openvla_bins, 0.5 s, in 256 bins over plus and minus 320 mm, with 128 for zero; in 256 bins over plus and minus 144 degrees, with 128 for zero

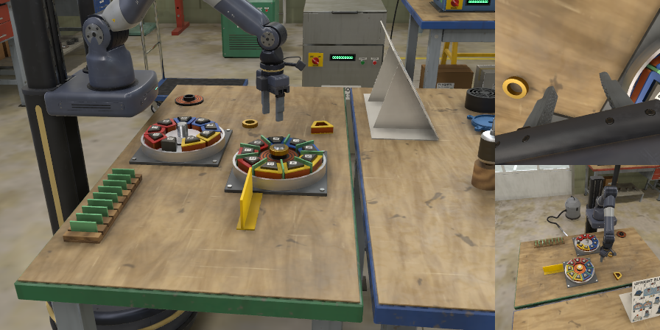R 73 -152 1604, 3 91 42, 48 36 -80, 66. Base. Camera 641, -3 -90 -43

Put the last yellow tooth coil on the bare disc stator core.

175 125 148 129 145 136 152 128 128 128
